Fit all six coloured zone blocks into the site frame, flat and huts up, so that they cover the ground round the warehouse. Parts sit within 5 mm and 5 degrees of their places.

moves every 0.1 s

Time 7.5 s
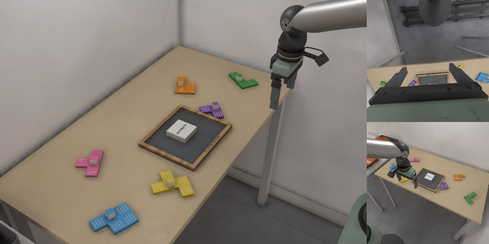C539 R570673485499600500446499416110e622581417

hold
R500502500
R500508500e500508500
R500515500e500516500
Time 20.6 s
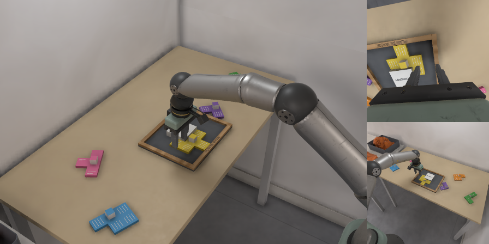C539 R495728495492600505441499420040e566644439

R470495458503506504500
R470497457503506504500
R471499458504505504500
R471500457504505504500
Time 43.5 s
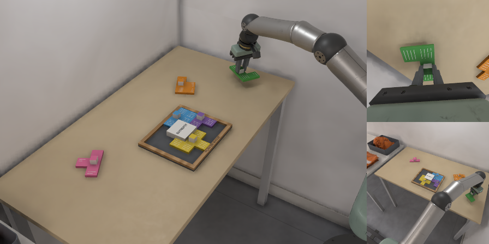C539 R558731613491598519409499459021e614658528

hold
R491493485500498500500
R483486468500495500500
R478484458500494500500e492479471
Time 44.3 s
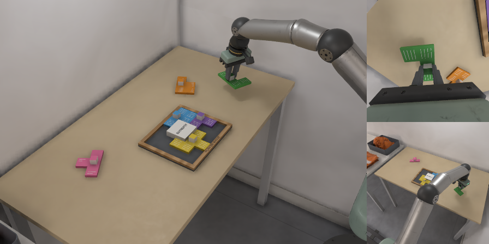C539 R544723586489598517415499448021e610646511

R475495454500493500500
R475496453500493500500
R475496453500493500500
R475497454499493500500
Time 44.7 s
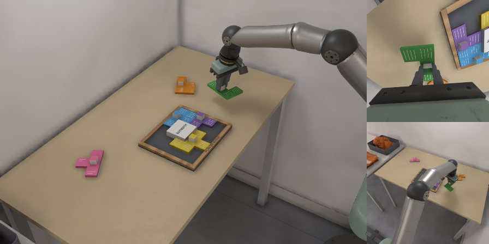C539 R533721566487598516421500439021e608641500

R475497454499493500500
R475499454500493500500
R475500453500492500500
R475500454500493500500
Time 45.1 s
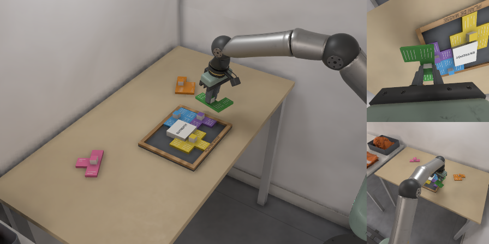C539 R522721545485598514428499430021e606640491

R475500454500493500500
R475502454500493500500
R475503454500493500500
R475503454500493501500
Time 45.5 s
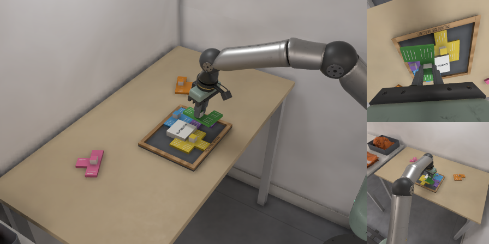C539 R511721524484598513436500423021e602642484

R475504454500494501500
R475507454500494500500
R475510456500494500500
R480514464500495500500
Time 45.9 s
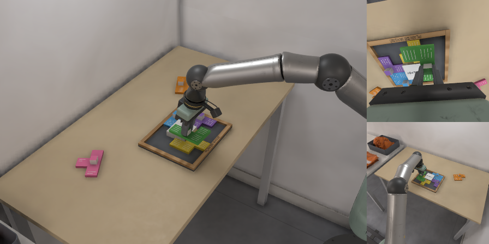C539 R501724504483598511444499417021e597648476

R485518474499496500500
R492521486
R498521496
R501513499
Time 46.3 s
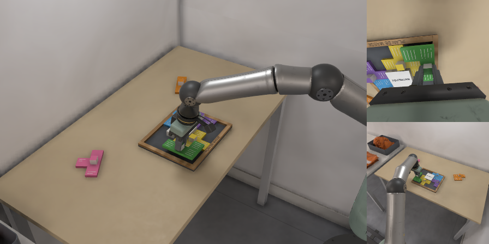C539 R497733496482598510446499416021e593653474

hold
R501500500
hold
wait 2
R500501501
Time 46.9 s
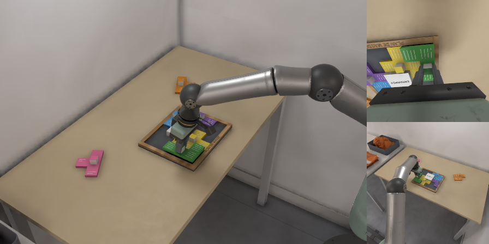C539 R497734496482598510446499416021e593653474

R500502502
R500503501
R500504500
R500504500
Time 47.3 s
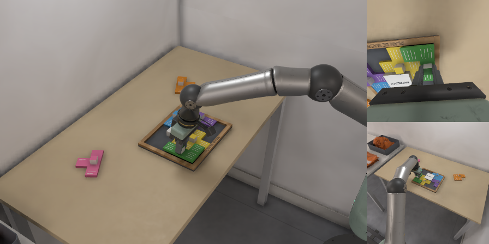C539 R497735497482598510446499416021e593653474

R499503500
R499503500
R500504500
R501504501
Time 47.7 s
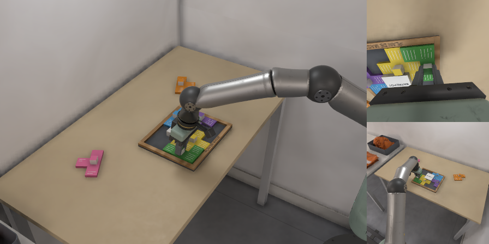C539 R497737497482598510446499416021e592654474

R501503501
R500503501
R500504500
R500504500
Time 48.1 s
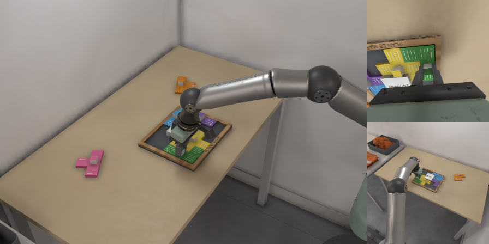C539 R497738497482598510446499416021e592654474

hold
R501504500500500500500
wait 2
R500503500500500500519
R500502500
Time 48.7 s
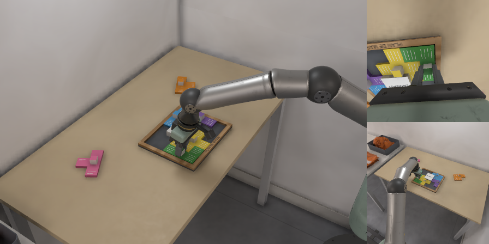C539 R497739497482598510446499416038e592654474

hold
hold
hold
hold
R500487500
